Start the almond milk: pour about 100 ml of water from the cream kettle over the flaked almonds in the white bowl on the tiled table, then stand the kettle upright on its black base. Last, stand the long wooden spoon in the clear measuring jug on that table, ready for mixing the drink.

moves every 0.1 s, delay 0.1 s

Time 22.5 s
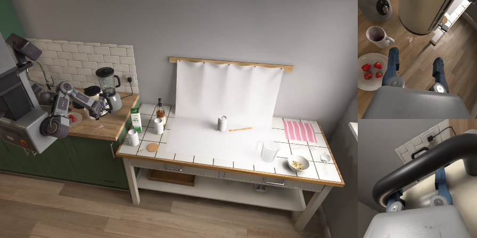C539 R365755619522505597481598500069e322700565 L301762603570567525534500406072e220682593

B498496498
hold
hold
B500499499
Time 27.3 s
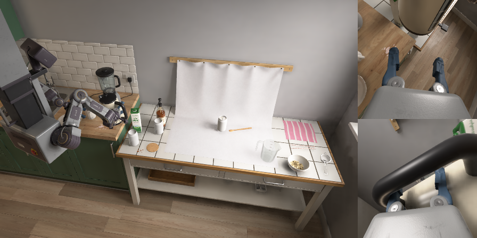C539 R398755594531505595481598501069e352700544 L333762584572567519526500403072e252682582

B504495499
B503497499
B501498500
hold
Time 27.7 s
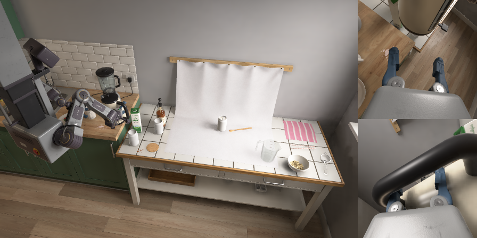C539 R401755595531505595481598501069e354700545 L336762584572567519525500403072e255682582

B501499500
B502498499
B503496499
B503495499
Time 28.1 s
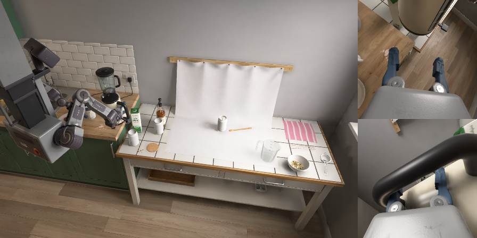C539 R402755595531505595481598501069e355700545 L337762585572567519525500403072e256682582

B504494498
B505493498
B506493498
B506492498
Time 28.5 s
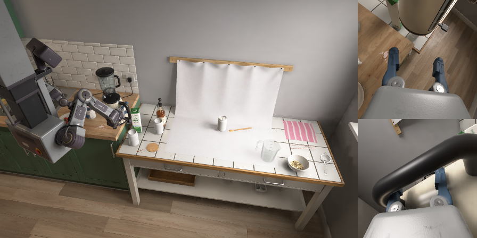C539 R406755594532505595481598502069e358700545 L340762585572567518525500403072e259682583

B506492498
B506491498
B506491497
B506492497
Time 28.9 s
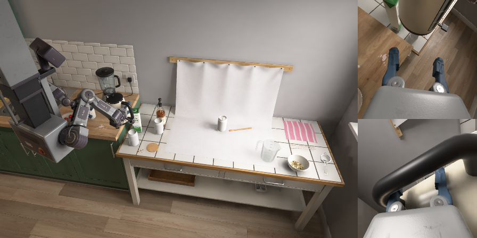C539 R410755594532505595481598502069e362700545 L344762585572567518524500403072e263682584

B506493498
B505493499
B504494499
B504495499
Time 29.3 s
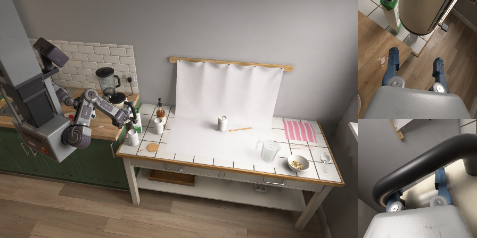C539 R414755595533505594481598502069e366700545 L349762586572567518524500403072e267682584

B503497499
hold
B500499499
B501499499
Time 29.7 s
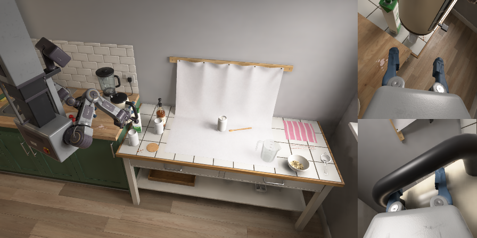C539 R416755594533505594481598502069e368700545 L351762586572567517523500403072e269682585

B502498499
B503496499
B503495499
B504494499
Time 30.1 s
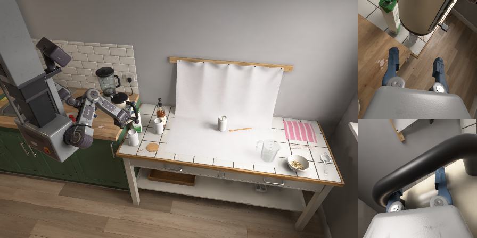C539 R418755594533505594481598502069e369700545 L352762586572567517523500403072e271682585

B505493498
B506492498
B506492498
B506492498
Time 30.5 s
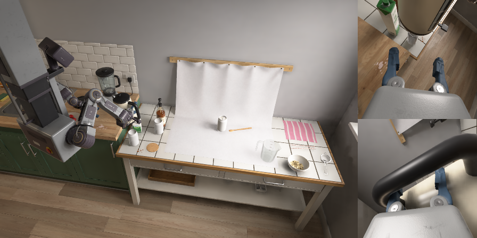C539 R422755594534505594481598502069e374700546 L357762586572567517522500403072e276682586

B507491498
B507491498
B506492498
B505493498
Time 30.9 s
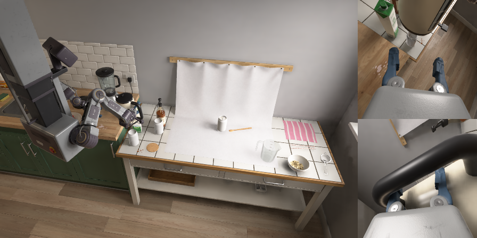C539 R427755594534505594481598502069e378700546 L362762586572567516522500402072e280682587

B505494498
B504494498
B503495498
B502497499
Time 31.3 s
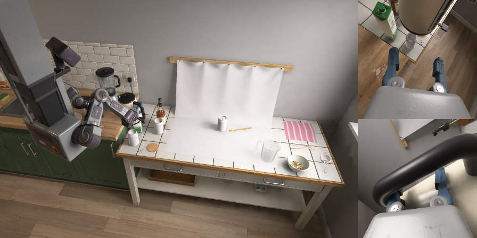C539 R431755594535505594481598502069e381700546 L365762586572567516521500402072e284682587

B502498500
hold
B501499500
B501498499
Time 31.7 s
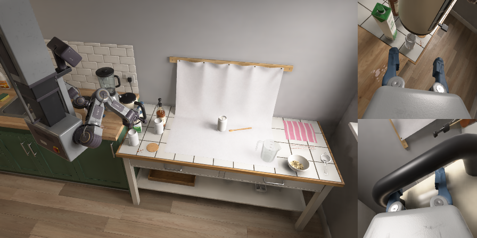C539 R432755594535505594481598502069e382700546 L366762587572567516521500402072e285682587

B502496499
B504495498
B505494498
B505493498
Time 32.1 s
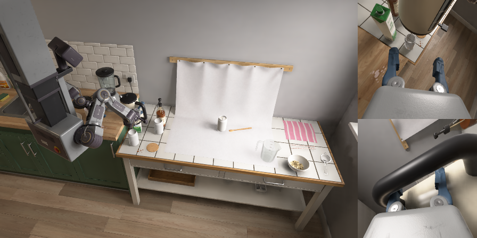C539 R434755594535505593481598502069e384700546 L368762586572567516521500402072e286682588

B506492498
B506492498
L501499501 B506492498
B506491498
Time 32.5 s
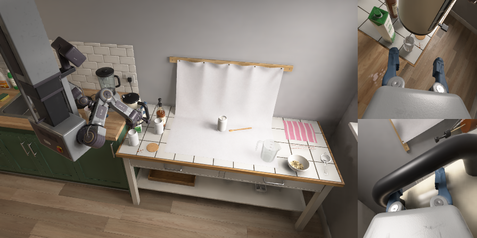C539 R438755594536505593481598502069e388700546 L372762587573567515520500402072e291682588

B507491498
B506492498
B505493498
B505494498
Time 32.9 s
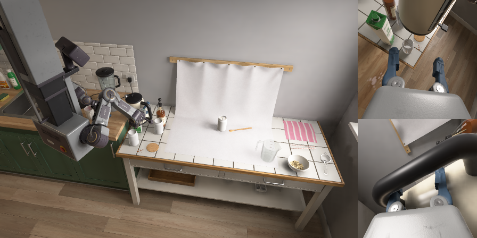C539 R443755593536505593481598502069e392700546 L377762587573567515520500402072e295682589

B505494498
B503495499
B502497499
hold
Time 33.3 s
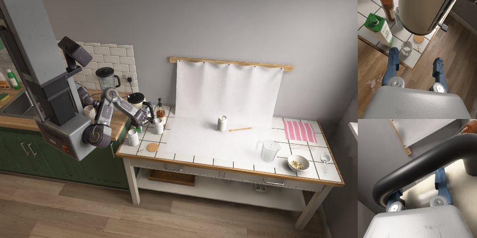C539 R447755593537505593481598503069e396700546 L381762587573567514519500402072e299682589

B501499500
hold
B502497499
B503496499
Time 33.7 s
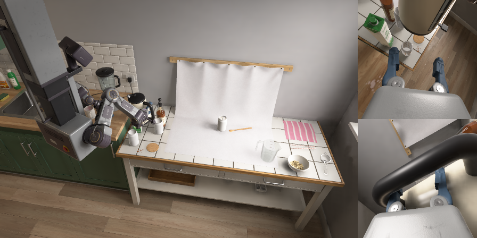C539 R447755593537505593481598503069e397700546 L381762587573567514519500402072e300682590

B504495499
B504494498
B505493498
B506492498
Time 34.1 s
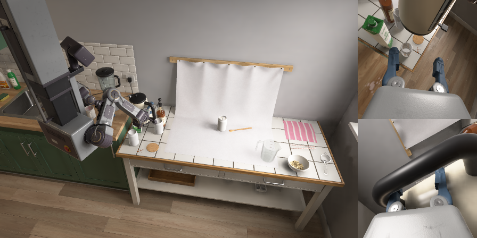C539 R450755593537505593481598503069e400700546 L384762587573567514519500402072e303682590

B507492498
B507492497
B506491497
B506491498
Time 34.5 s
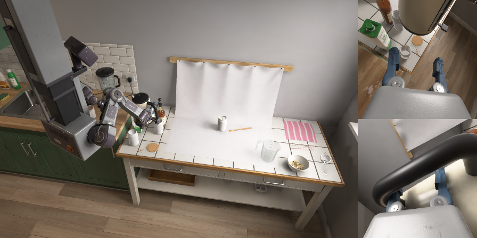C539 R454755593538505592481598503069e403700546 L389762587573567514518500402072e307682591

B506492498
B505493498
B505494498
B504494499
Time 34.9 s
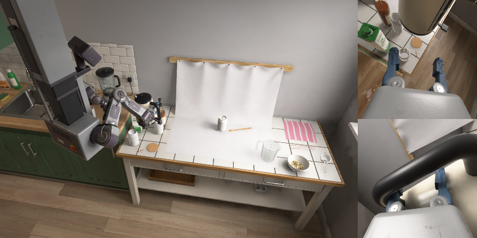C539 R459755592539505592481598503069e409700546 L394762587573567513518500402072e313682591

B503496499
B502497499
hold
hold
